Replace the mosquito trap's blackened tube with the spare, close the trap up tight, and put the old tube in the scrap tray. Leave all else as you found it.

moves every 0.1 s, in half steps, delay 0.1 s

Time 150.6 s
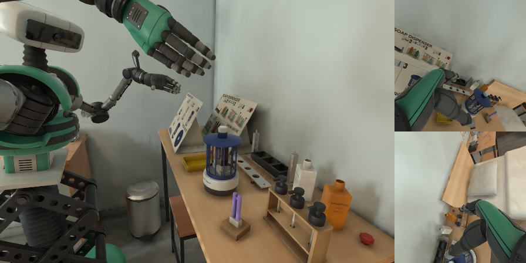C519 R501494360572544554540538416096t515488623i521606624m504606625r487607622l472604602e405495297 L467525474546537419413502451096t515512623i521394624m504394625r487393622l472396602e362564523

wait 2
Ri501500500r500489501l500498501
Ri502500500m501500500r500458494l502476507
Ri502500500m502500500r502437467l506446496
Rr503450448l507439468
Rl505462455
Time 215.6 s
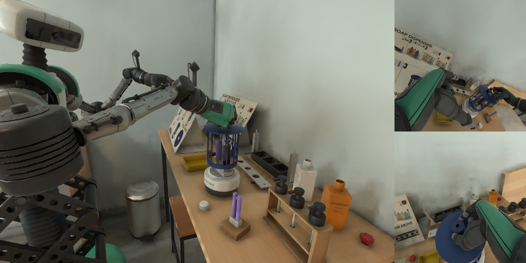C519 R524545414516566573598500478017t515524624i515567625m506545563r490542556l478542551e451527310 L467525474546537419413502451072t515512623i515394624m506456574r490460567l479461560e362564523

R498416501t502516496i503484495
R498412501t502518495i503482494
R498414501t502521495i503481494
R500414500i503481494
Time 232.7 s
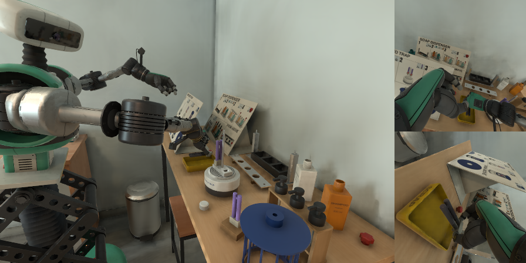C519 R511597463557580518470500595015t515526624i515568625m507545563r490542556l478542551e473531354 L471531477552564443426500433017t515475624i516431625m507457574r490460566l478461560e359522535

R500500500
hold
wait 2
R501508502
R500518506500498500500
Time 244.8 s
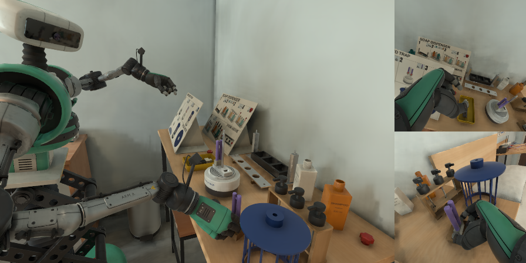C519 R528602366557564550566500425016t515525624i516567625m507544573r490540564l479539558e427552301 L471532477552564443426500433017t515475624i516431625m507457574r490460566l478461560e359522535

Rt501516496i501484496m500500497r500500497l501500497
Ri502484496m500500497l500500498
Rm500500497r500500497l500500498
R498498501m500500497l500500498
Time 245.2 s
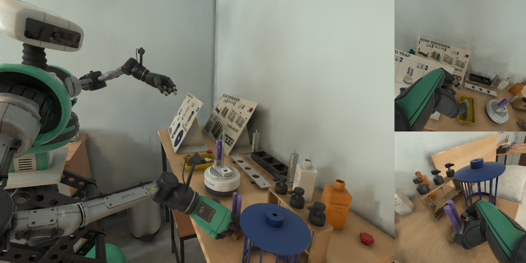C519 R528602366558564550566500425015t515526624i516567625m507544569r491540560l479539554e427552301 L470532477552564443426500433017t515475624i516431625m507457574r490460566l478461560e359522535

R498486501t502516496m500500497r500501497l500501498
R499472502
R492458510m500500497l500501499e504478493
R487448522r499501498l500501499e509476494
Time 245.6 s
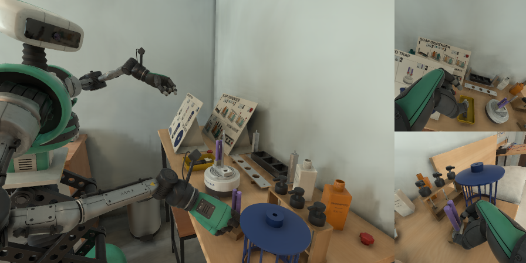C519 R528599366557564550566500425015t515525624i516567625m507544566r491541558l479540553e427551300 L471532477552564443426500433017t515475624i516431625m507457574r490460566l478461560e359522535

R492436539e523476500
R500426556m500501498r499501499l500501499e540476510
R507416566e549486520
R508412570502498499500
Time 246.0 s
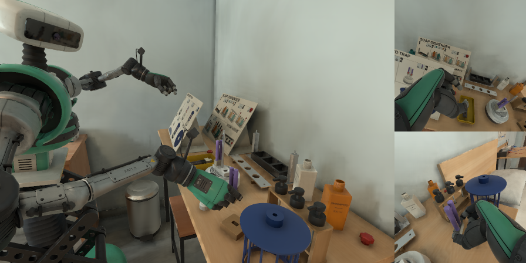C519 R527585375558564550566500425015t515525624i516567625m507545563r490542556l478541551e432546301 L470531477552564443426500433017t515475624i516431625m507457574r490460566l478461560e359522535

R507410575502496499500
R506410577500490500500
R509416572500474500500
R510430563502458499500
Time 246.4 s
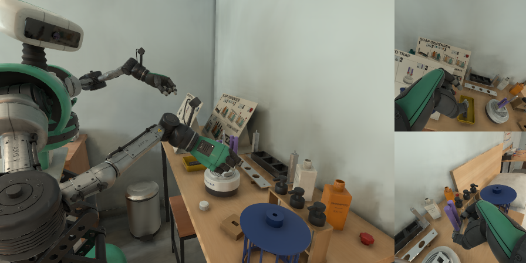C519 R528565392553565555572500430015t515525624i516567625m507545562r490542556l478542551e443553311 L471532477552564443426500433017t515475624i516431625m507457574r490460566l478461560e359522535

R512456545502448499500
R509480527502442499500e491442467
R509500512502440499500e485426460
R508508506502440499500
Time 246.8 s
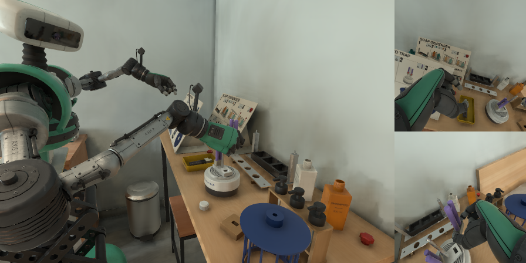C519 R529561399528565571593500463015t515525624i516567625m507545562r490542556l478542551e443543306 L470532477552564443426500433017t515475624i516431625m507457574r490460566l478461560e359523535

R507510502502442499500
R508512500502444499500
R510512499501444498500
R511514501501444498500
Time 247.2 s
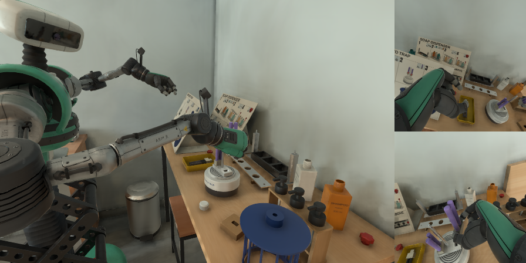C519 R529563400502565576600500497015t515525624i516567625m507545562r490542556l478542551e442537304 L470531477552564443426500433017t515475624i516431625m507457574r490460566l478461560e359522535

R508520506502444499500
R504526514502444499500
R494536524502458499500
R487546530499476498500
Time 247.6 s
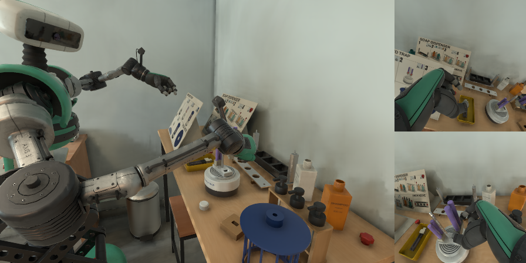C519 R529567402473564572594500535015t515525624i516567625m507545562r490542556l478542551e447550313 L471532477552564443426500433017t515475624i516431625m507457574r490460566l478461560e359522535

R486546526499490498500
R490536517
R494520510500500500500
hold
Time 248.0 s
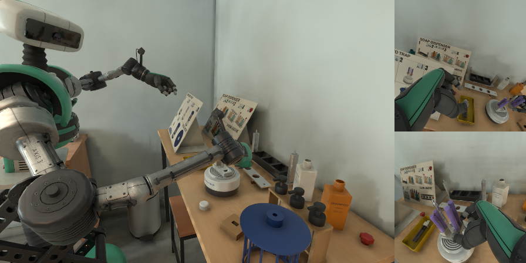C519 R527576407469564570591499542015t515525624i516567625m507545562r490542556l478542551e449557318 L470531477552564443426500433017t515475624i516431625m507457574r490460566l478461560e359522535

hold
hold
R501506504
R502514508499502498500
R503520510
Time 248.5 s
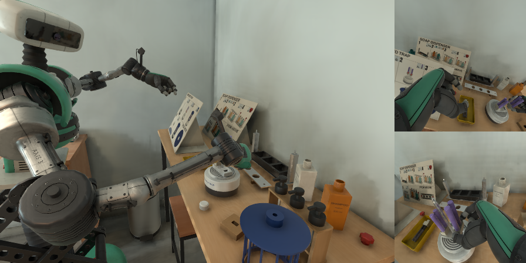C519 R527577408469564570591499541015t515525624i516567625m507545562r490542556l478542551e449557319 L470531477552564443426500433017t515475624i516431625m507457574r490460566l478461560e359522535

R501522510498502499500
R500520506
R501516502
hold
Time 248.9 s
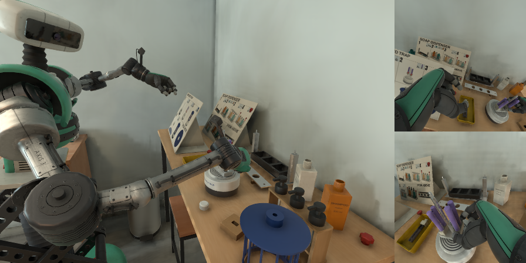C519 R527581409470566569591499541015t515525624i516567625m507545562r490542556l478542551e449559320 L471532477552564443426500433017t515475624i516431625m507457574r490460566l478461560e359522535

R500502500
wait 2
R500500500
R500506500
R500510500
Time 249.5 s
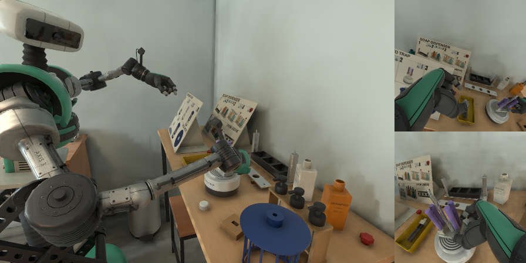C519 R527582409470566569591499540015t515525624i516567625m507545562r490542556l478542551e449559320 L470532477552564443426500433017t515475624i516431625m507457574r490460566l478461560e359522535

R499510498t503516496r500501499
R500508500
R500508500
R498510501
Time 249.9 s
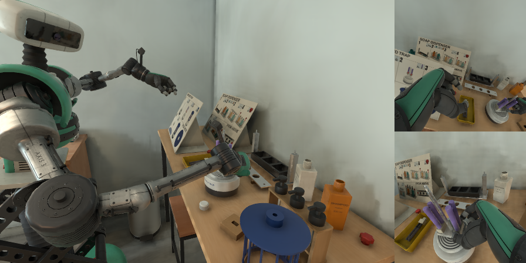C519 R528584409470566569591499540016t516525624i516567625m507545562r490543556l478542551e448560320 L471532477552564443426500433017t515475624i516431625m507457574r490460566l478461560e359522535

R498508501
R498508501
R500510500
R500512500
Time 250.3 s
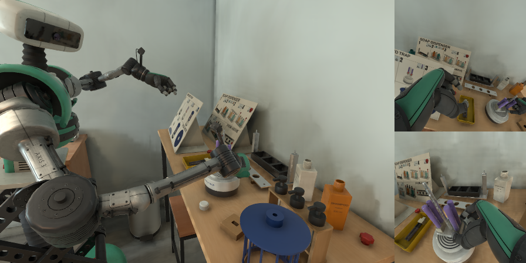C519 R527585409471565570592498540015t517525624i516567625m507545562r490543556l478542551e448561321 L470531477552564443426500433017t515475624i516431625m507457574r490460566l478461560e359522535

R498512501
R498512501
Rt499517495
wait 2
R500504500
R500498500
